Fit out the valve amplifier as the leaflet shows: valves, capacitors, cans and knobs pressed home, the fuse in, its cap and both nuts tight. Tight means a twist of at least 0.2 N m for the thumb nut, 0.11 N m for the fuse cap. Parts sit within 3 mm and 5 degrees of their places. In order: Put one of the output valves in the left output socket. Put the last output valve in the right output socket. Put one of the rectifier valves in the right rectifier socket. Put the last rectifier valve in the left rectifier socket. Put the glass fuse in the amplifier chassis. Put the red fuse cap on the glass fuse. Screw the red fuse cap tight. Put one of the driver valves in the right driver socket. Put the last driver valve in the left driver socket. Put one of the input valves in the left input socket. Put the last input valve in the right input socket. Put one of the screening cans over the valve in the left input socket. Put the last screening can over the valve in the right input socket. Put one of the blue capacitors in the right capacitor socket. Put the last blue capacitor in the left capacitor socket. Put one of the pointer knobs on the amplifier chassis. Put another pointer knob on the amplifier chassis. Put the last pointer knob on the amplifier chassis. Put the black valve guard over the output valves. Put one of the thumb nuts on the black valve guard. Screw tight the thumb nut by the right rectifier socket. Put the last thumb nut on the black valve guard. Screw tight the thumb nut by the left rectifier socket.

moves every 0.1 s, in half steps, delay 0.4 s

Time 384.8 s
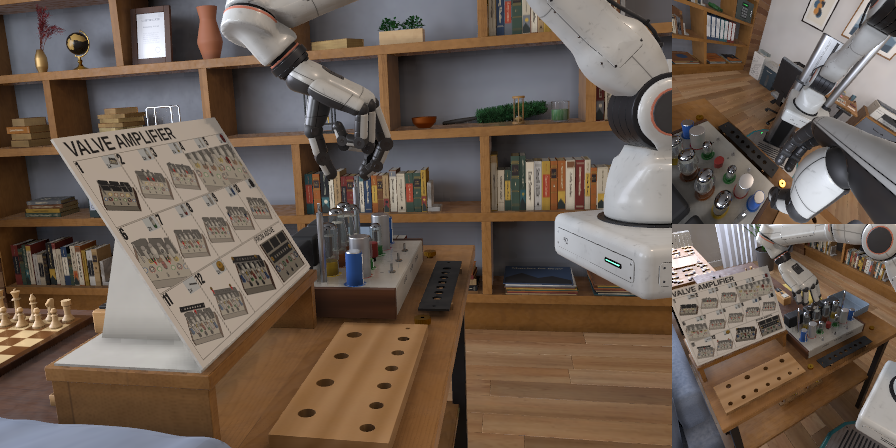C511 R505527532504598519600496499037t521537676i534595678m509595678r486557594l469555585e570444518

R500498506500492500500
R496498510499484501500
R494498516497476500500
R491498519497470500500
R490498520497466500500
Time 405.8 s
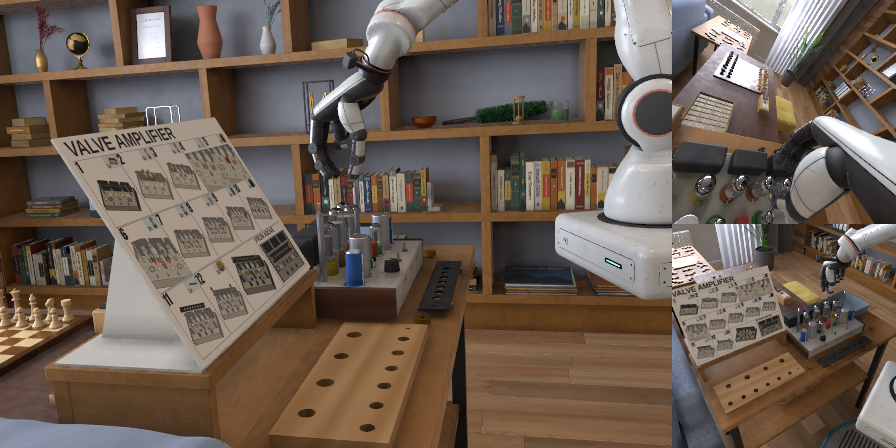C511 R497534577497600498423498564035t521539676i534595678m509595678r486557594l470555584e615424525

R476498535496472504500
R473498538496470504500
R471500541497468503500
R471500541496466502500
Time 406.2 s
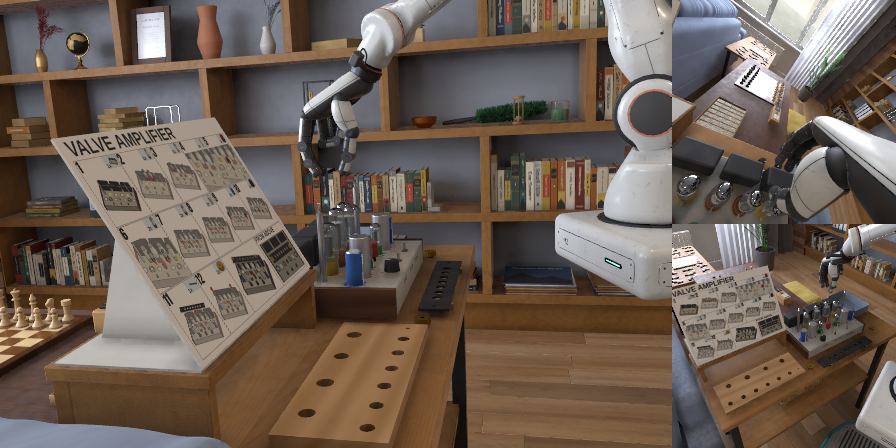C511 R492533585496600497411498546035t521539676i534595678m509595678r486557594l470555584e610425530

R471498541494464503500
R471498541494466503500
R471498541496466502500
R469498540496464502500
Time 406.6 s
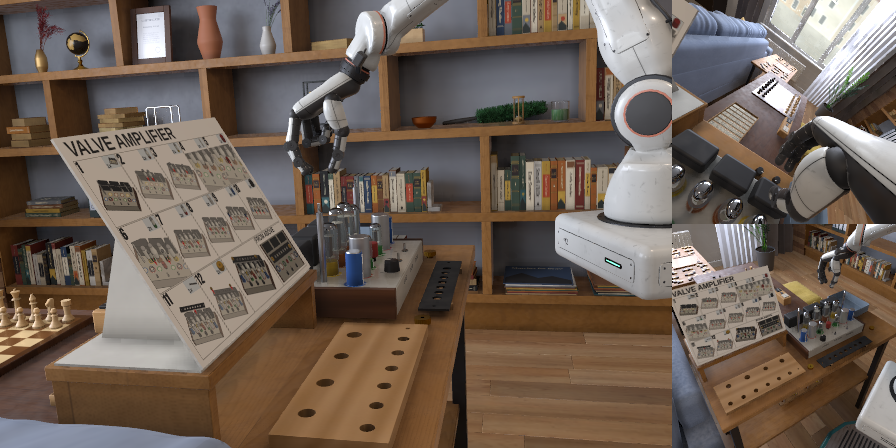C511 R487533593496600494403498523035t521539676i534595678m509595678r486557594l470555584e602429538

R471500541496466502500
R471504541496466502500
R471510541496466502500
R471518538494466500500
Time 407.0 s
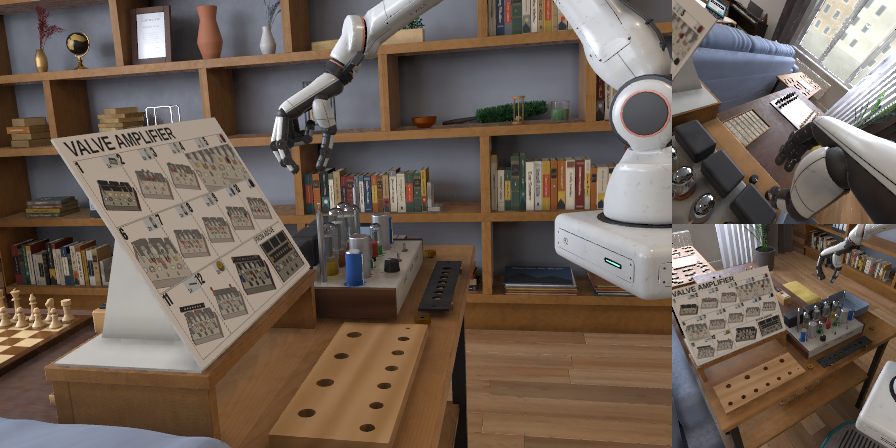C511 R480532601498600491400498496035t521539676i534595678m509595678r486557594l470555584e592436549

R475532534496470499500
R479546529497474500500
R484556523497478500500
R491576516500486500500
